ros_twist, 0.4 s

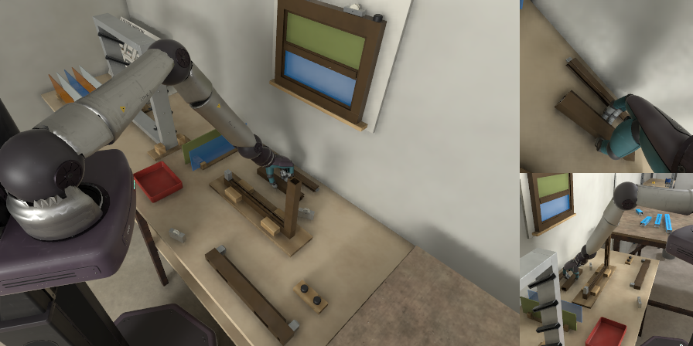R 557 364 18, 11 -17 -98, 85 53 0, 31, tips 15 22 124, 24 68 125, 7 68 125, -10 40 66, -21 39 60. Camera 316 -446 845, 15 72 -68, 98 -20 0

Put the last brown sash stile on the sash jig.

twist: {linear: {x: -0.001, y: 0.000, z: 0.029}, angular: {x: 0.00, y: 0.00, z: 0.00}}
gripper: {position: 0.012}
thumb: {thumb_x: 0.010, thumb_y: 0.089, thumb_z: -0.037}
index: {index_x: -0.005, index_y: -0.040, index_z: -0.015}
middle: {middle_x: -0.002, middle_y: -0.038, middle_z: -0.019}
ring: {ring_x: 0.000, ring_y: 0.000, ring_z: -0.007}
little: {little_x: 0.002, little_y: 0.000, little_z: -0.008}
